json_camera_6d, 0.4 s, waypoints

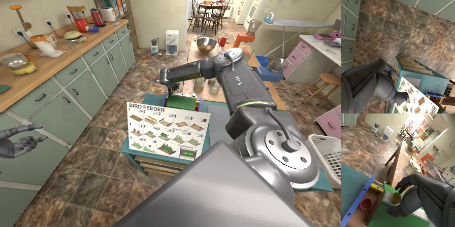R 8 -150 776, 0 62 79, 43 -71 55, 42, tips 13 12 105, 20 67 105, 5 66 106, -8 33 55, -18 32 50. L -424 64 370, 60 -30 74, 32 -76 -57, 25, tips 13 -13 105, 13 -66 106, 6 -37 62, -8 -34 56, -18 -33 50. Base. Head -35 52. Camera 687, 0 -61 -79
{"right": {"position": [0.008, -0.150, 0.776], "rotation": [-0.903, -0.336, 0.268, 0.430, -0.713, 0.554], "gripper": 0.042, "thumb": [0.013, 0.012, 0.105], "index": [0.020, 0.067, 0.105], "middle": [0.005, 0.066, 0.106], "ring": [-0.008, 0.033, 0.055], "little": [-0.018, 0.032, 0.050]}, "left": {"position": [-0.424, 0.064, 0.370], "rotation": [-0.730, -0.583, 0.358, 0.324, -0.755, -0.569], "gripper": 0.025, "thumb": [0.013, -0.013, 0.105], "index": [0.013, -0.066, 0.106], "middle": [0.006, -0.037, 0.062], "ring": [-0.008, -0.034, 0.056], "little": [-0.018, -0.033, 0.050]}, "base": [0.000, 0.000, 0.000], "head": [-0.611, 0.906]}

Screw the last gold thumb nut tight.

{"right": {"position": [0.009, -0.150, 0.776], "rotation": [-0.923, 0.301, -0.238, -0.384, -0.725, 0.572], "gripper": 0.042, "thumb": [0.013, 0.012, 0.105], "index": [0.020, 0.067, 0.105], "middle": [0.005, 0.066, 0.106], "ring": [-0.008, 0.034, 0.055], "little": [-0.017, 0.032, 0.050]}, "left": {"position": [-0.423, 0.063, 0.370], "rotation": [-0.736, -0.576, 0.354, 0.318, -0.757, -0.570], "gripper": 0.025, "thumb": [0.013, -0.013, 0.105], "index": [0.013, -0.066, 0.106], "middle": [0.005, -0.037, 0.062], "ring": [-0.008, -0.034, 0.055], "little": [-0.018, -0.033, 0.050]}, "base": [0.000, 0.000, 0.000], "head": [-0.608, 0.907]}
